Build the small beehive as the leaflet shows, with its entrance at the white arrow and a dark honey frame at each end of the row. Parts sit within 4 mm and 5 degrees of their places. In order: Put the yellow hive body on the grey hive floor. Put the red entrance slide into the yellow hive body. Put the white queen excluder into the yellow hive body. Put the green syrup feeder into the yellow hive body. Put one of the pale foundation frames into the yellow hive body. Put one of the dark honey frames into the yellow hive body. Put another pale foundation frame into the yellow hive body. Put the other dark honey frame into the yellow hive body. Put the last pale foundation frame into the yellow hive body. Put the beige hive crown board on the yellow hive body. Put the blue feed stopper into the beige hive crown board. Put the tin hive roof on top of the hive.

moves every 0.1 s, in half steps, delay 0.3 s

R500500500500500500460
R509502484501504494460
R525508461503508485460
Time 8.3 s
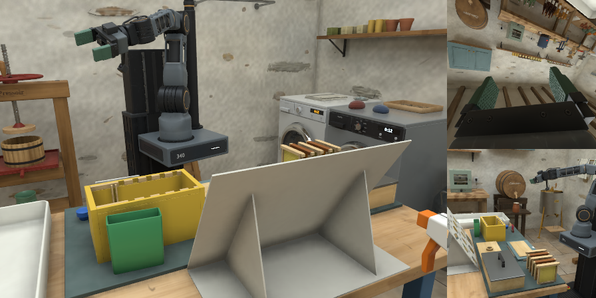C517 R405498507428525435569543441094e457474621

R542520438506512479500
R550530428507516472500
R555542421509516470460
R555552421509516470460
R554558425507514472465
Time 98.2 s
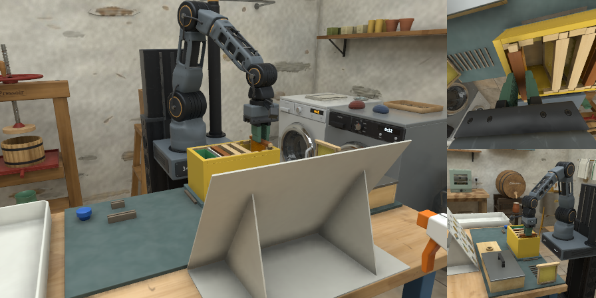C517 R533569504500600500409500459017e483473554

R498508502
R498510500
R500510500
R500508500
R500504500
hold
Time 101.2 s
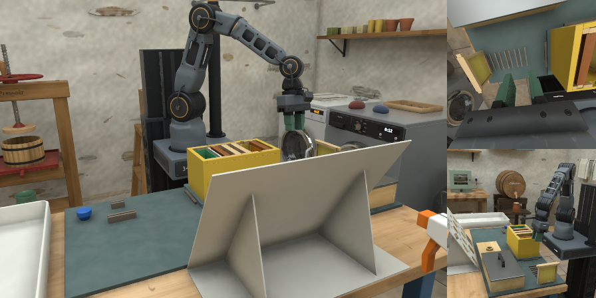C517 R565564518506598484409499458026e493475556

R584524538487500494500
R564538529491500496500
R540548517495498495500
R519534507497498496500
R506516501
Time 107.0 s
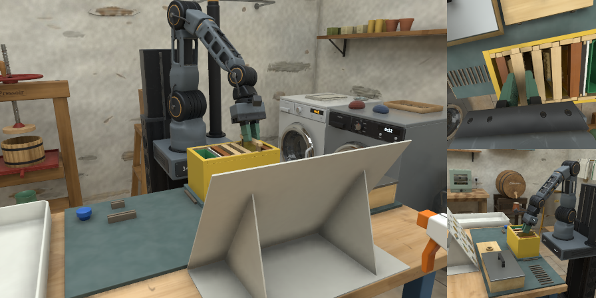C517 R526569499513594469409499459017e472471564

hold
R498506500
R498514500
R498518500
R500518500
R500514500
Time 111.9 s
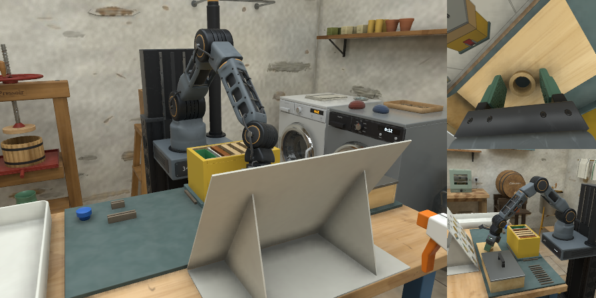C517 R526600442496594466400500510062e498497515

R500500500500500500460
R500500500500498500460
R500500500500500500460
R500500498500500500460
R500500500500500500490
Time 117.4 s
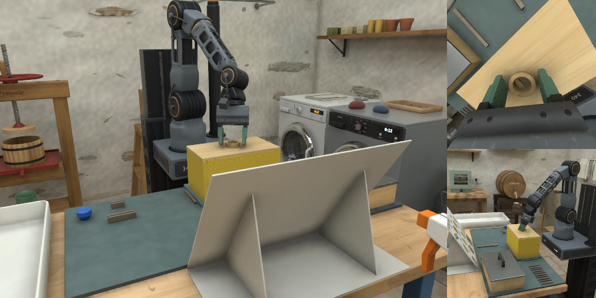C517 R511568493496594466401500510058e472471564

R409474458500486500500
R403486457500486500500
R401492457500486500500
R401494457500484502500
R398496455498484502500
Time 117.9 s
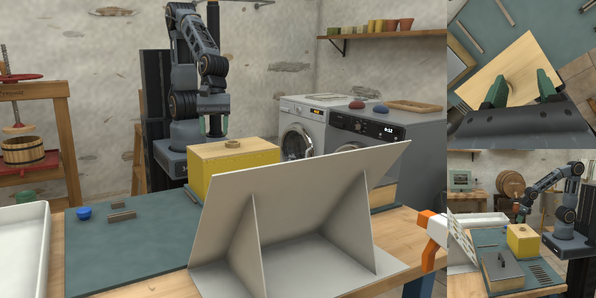C517 R495559486500594466400501501054e468472572

R400498455498486502500
R401500457500486502500
R400502455500486502500
R402506455500486502500
R400510455500486500500
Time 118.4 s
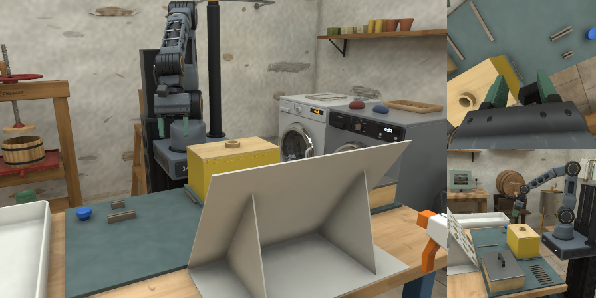C517 R468557474505594466401501487054e470471568

R401516457500486500500
R403522459498486502500
R405532458498486502500
R409542460500486502500
R416556460500486500500
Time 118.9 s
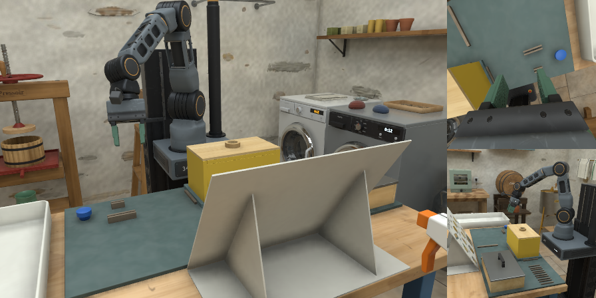C517 R441560463510594467404501473054e464473551

R425568465500488500500
R438584473500492502500
R456594482500494502500
R475592488
R489578494
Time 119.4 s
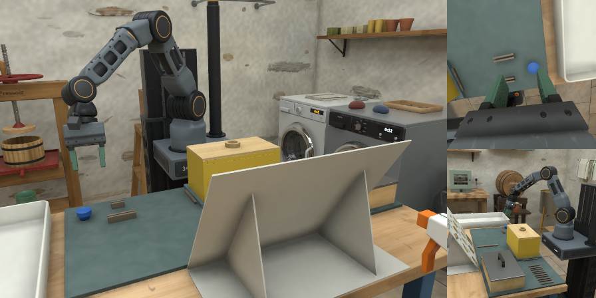C517 R418574453514594469408501461054e450482532

R496550499
R500520500
hold
R502502500
hold
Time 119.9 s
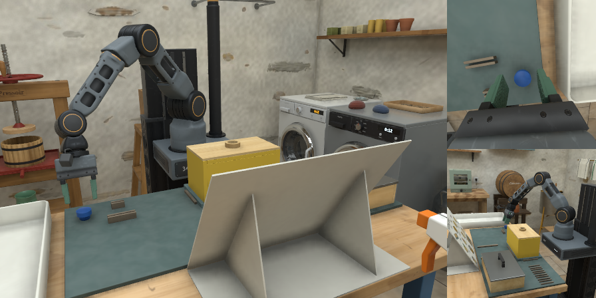C517 R412593450514594469409500459054e441493521

hold
R500516500
R500534500498500500500
R500538500
R500532502
R500518500
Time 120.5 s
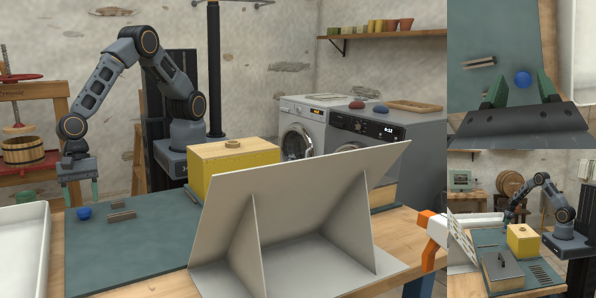C517 R413596450514594469409500459054e441494520

R500506500
hold
R500500500500500500460
R500500500500500500460
R500500500500500500460
R500500500500500500460
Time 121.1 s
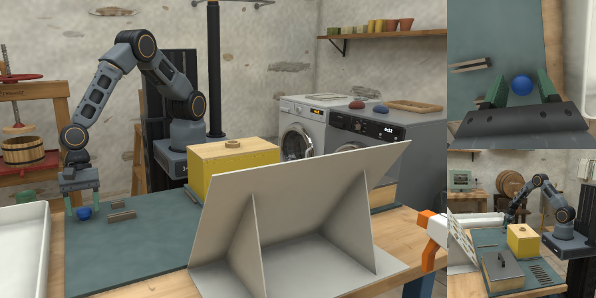C517 R413602451514594469409500459054e439497518

R500500500500500500460
R502500500500500500490
R502500500500500500490
R500500500500500500490
hold
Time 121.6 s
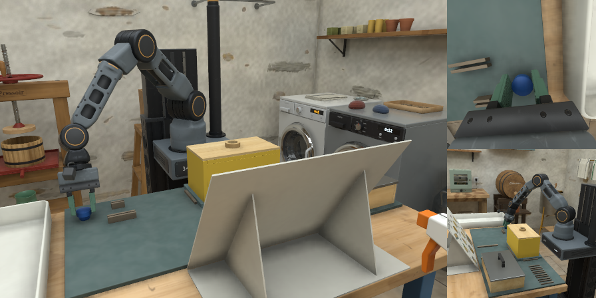C517 R413602450514594469409500459037e439497518

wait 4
R500492500
R500478500
R504448501
R509418503
R516402507
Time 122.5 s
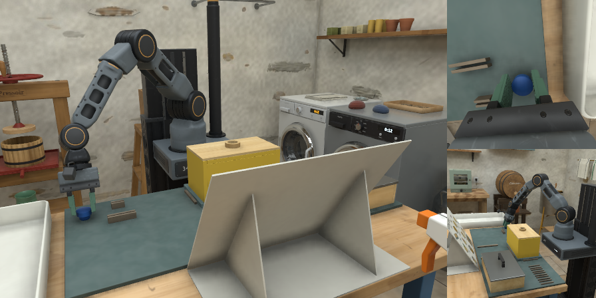C517 R413601450514594468409500459036e439496518

R525400512
R537402516
R551408521
R564420527
R573432532
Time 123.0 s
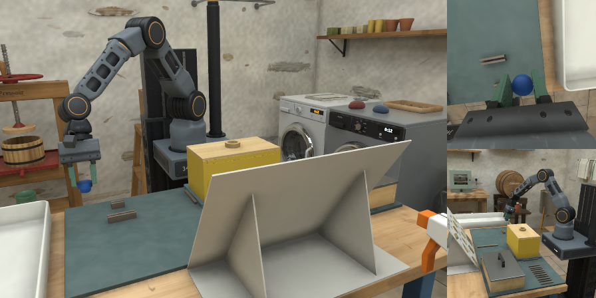C517 R416580452514594468409499459036e446486528

R582444536
R590456538502498498500
R595468540
R597478539
R599486541
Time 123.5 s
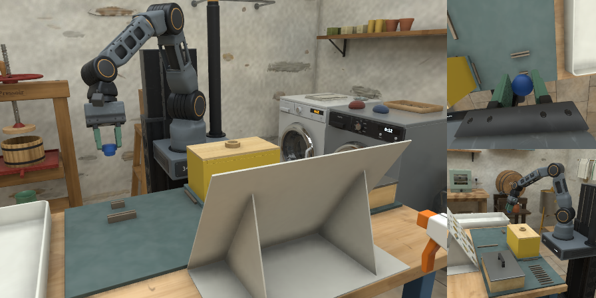C517 R434559460513594468409499459036e460475545

R599492543
R599496543
R601500543
R599502543502500500500
R599502541
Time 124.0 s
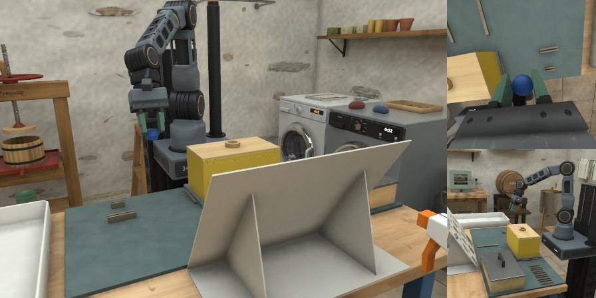C517 R460553471514594469409500459036e469471562

R601504543
R601506543
R599508541
R597512539
R581524534
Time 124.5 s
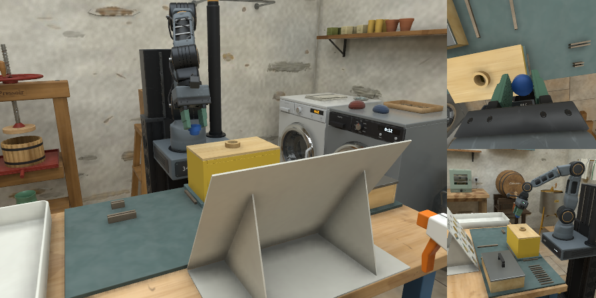C517 R488553482513594469409499459036e469472574

R562532525
R533524514
R511514504
hold
hold
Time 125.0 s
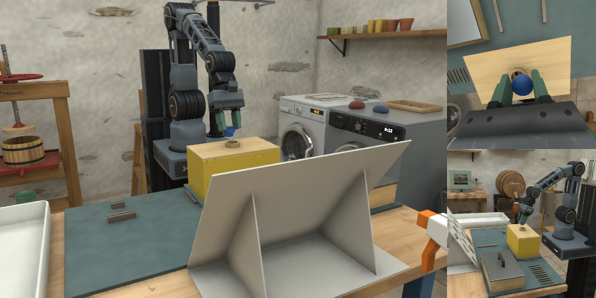C517 R511558492513594469409500459036e467472573

hold
R500506502
R501512504
R500514502
R500514500
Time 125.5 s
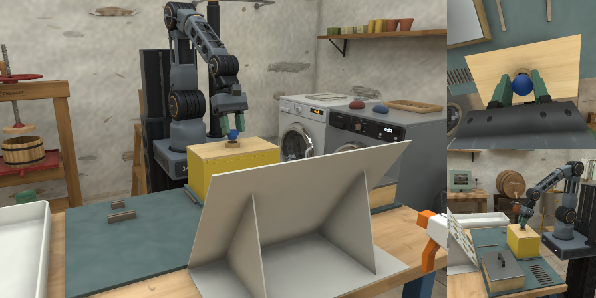C517 R512560492514594469409500459036e467472571

R500516500
R500514500
R500512500
R500508500
hold
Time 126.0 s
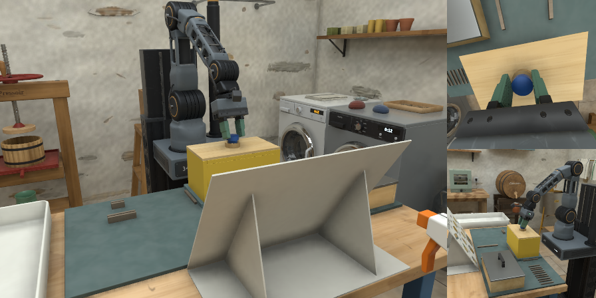C517 R512564493514594469409500459036e469471569

hold
R500500500500500500513
hold
hold
hold
hold
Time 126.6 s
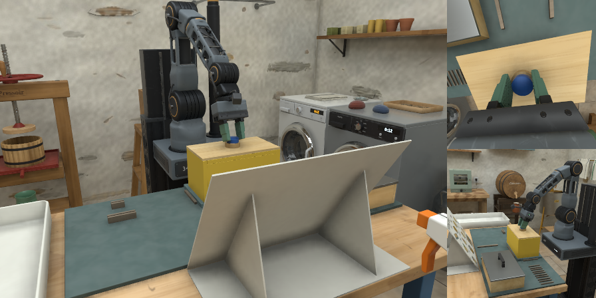C517 R512565493514594469409500459037e469471569

hold
R500482500
R504466499500498500491
R526462495500486500500
R549466489500472500500
R562476485500464500500
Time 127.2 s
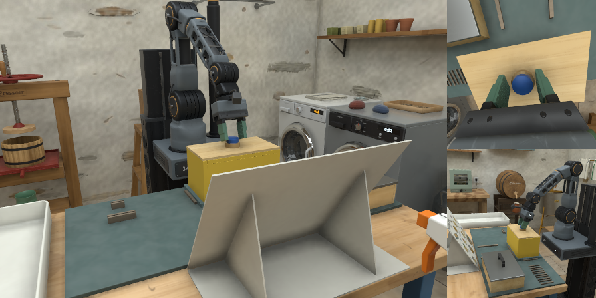C517 R512564493514594469409500459049e468471570

R564486484500464500500
R562492485500464500500
R563494487500464500500
R563496487500464500500
R561498487500464500500
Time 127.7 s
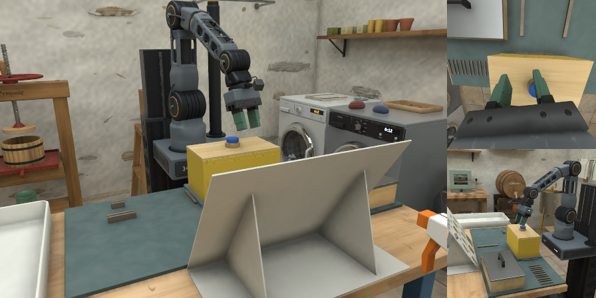C517 R525556490521594474422500438040e471471565

R560498485500464500500
R563498487500464500500
R563498487500464498500
R561500487500464498500
R563502487500464500500
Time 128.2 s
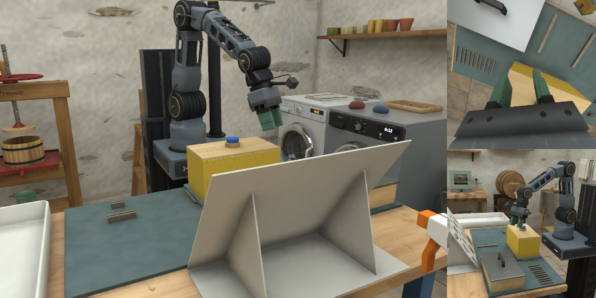C517 R542555486528595482448499415040e480473555

R561502487500464500500
R561504487500464500500
R559506487500464500500
R561510487500464500500
R561512487500464498500
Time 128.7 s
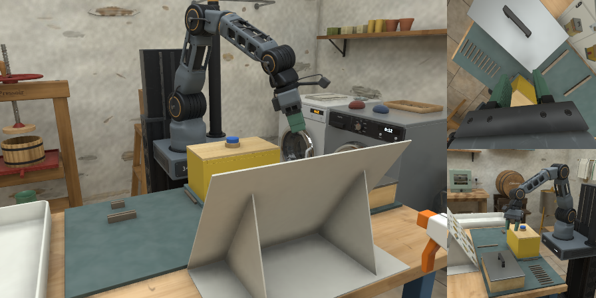C517 R560555482532595493481499402040e491477544

R559518487500464498500
R558526485500464500500
R560540485500466500500
R557554488500468500500
R539564493500476500500
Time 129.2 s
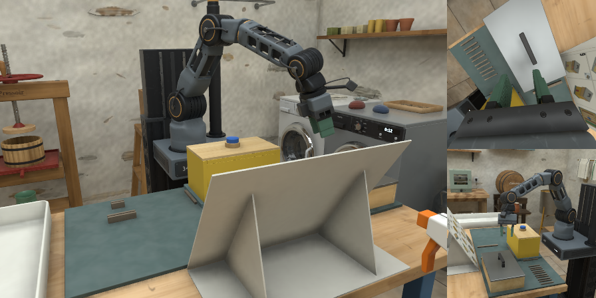C517 R576558478532595505516499401040e503487533

R521566494500486498500
R508542497500494498500
R502518500
R500502500
hold
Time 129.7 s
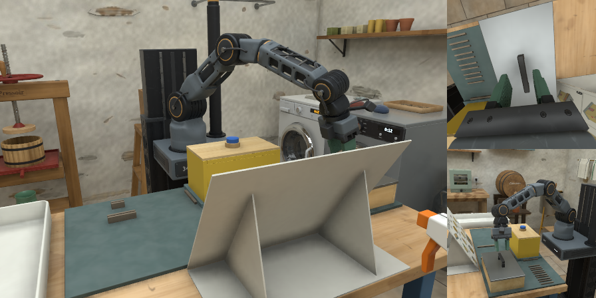C517 R589573475530595513541500409040e515501524

hold
R500516500
R500532500500502500500
R500540500
R500536500
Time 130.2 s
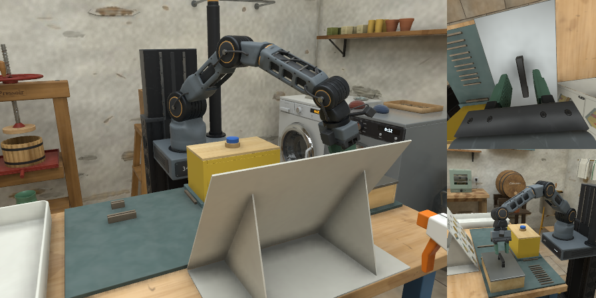C517 R589575475530595513541499409040e515502524

R500534500
R500530500
R500518500
hold
hold
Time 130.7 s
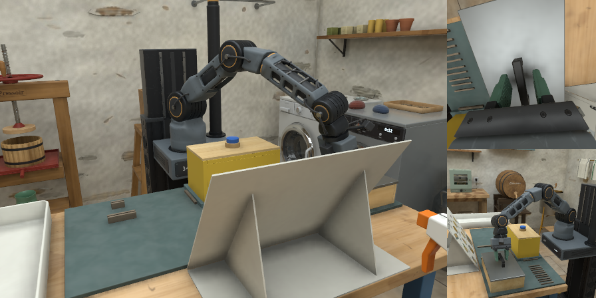C517 R589586475530595513541500409040e517505522

R500500500500500500460
hold
hold
hold
hold
hold
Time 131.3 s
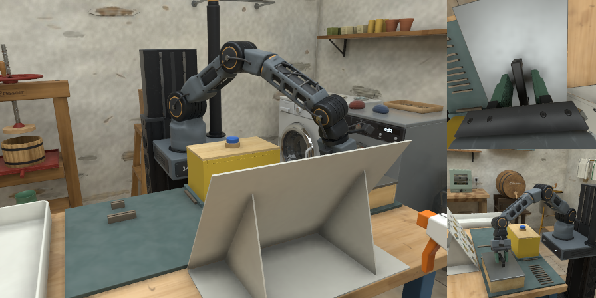C517 R589587475530595513541500409033e518506522

hold
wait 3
R500484500
R500466500
R498432500
R494404501
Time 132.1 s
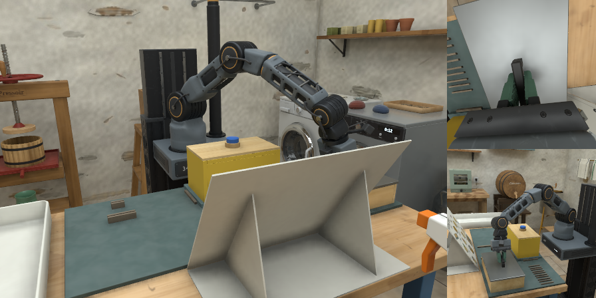C517 R589587475530595513541500409014e518506522

R490392502
R486396503
R479398506
R471398507
R461404509
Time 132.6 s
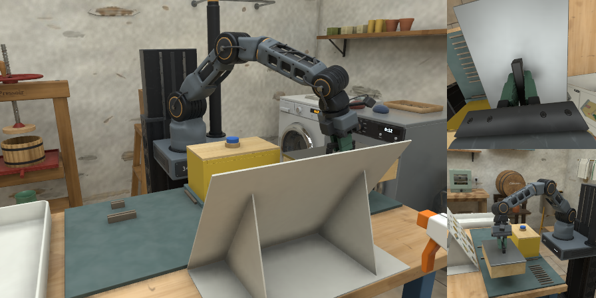C517 R588566476530595513541500409014e514499525

R452412513
R438420517
R426428519
R416444521
R409460523
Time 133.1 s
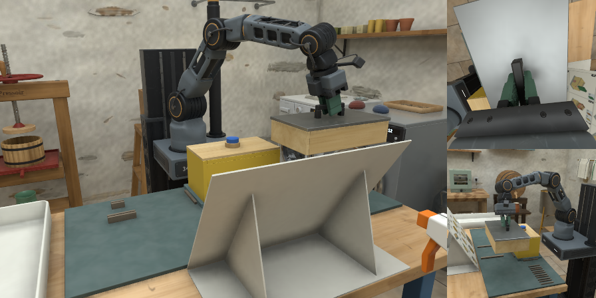C517 R577540478530595513541500409014e505488532

R403474526
R401486526
R399494526
R399496526
R399498526
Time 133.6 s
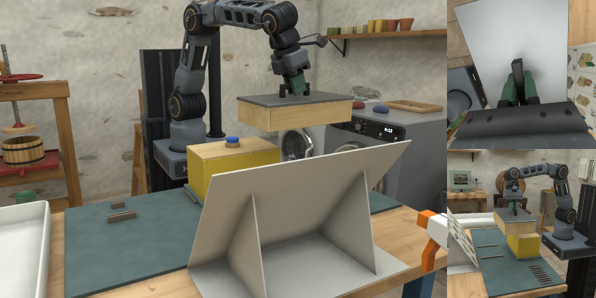C517 R553529485530594513541499409014e488477544

R401498526
R401500526
R407506525
R432538516
R465570508
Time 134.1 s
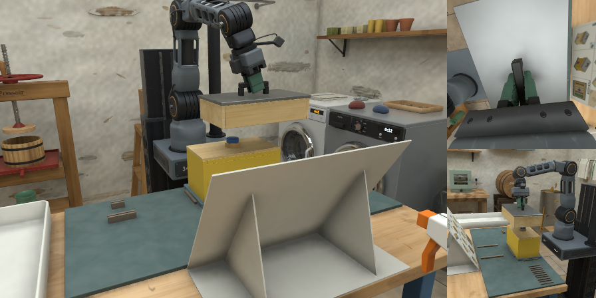C517 R526529493531594513541499409014e474472560

R486582503
R496570501
R498540500
R498514500
R498500500
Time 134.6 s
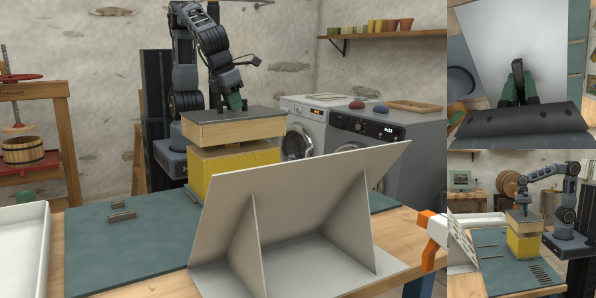C517 R514544496530594513541500409014e470471566

hold
R500498500
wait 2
R498504500
R496512501
R498518500
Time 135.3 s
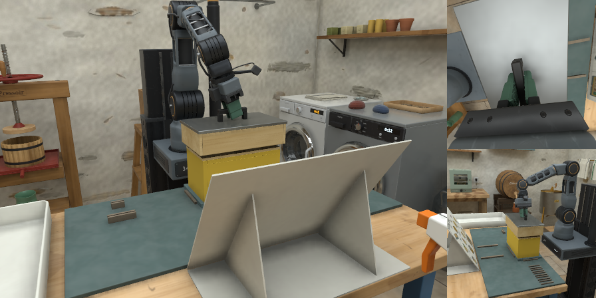C517 R514548496530595513541500409014e471471564

R500520500
R500520500
R498520500
R498514500
R500506500
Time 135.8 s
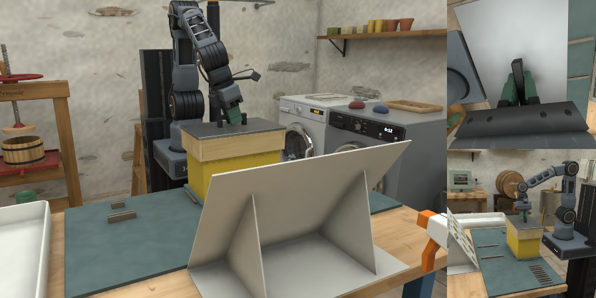C517 R513553496530595513541500409014e472471563

R500500500
hold
hold
R498500500500500500522
hold
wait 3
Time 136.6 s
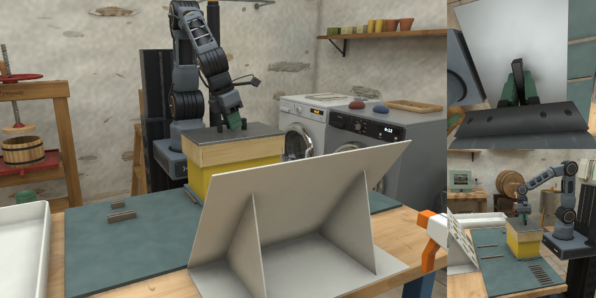C517 R513556496530595513541500409014e472472561

hold
hold
hold
hold
hold
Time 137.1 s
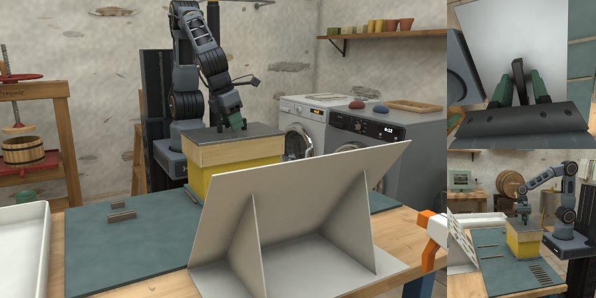C517 R513556496530595513541500409036e472472561

R500470500
R500438502500500500534
R495418515
R487416529
R479428542
R478448547
R485472531
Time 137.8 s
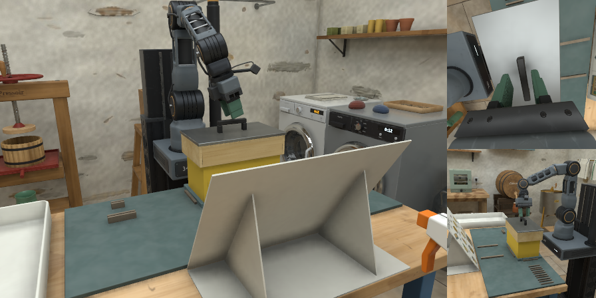C517 R513544497530595513541499409037e470471567

R494490511
R498498502
hold
hold
hold
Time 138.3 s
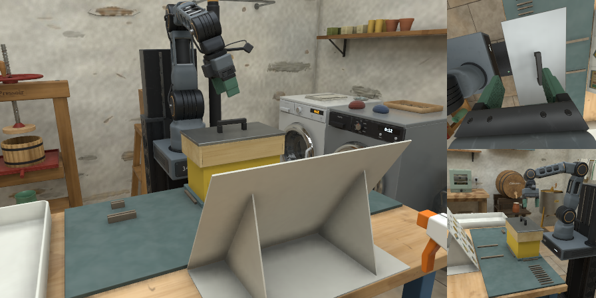C517 R509532506530595513541499409070e466472579

hold
hold
hold
hold
hold
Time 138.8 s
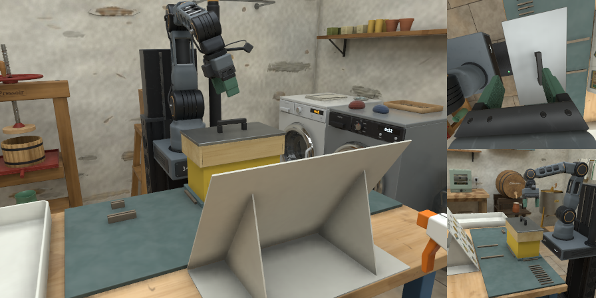C517 R508532506530595513541500409070e466472579

hold
hold
hold
hold
hold
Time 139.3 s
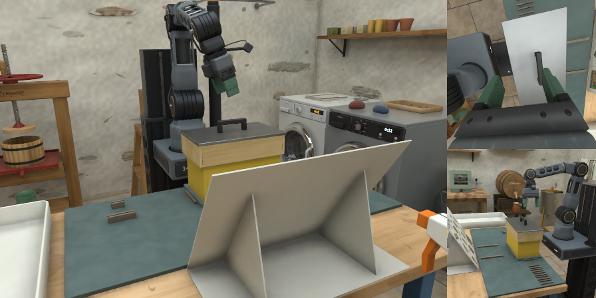C517 R508532506530595513541500409070e466472579

done
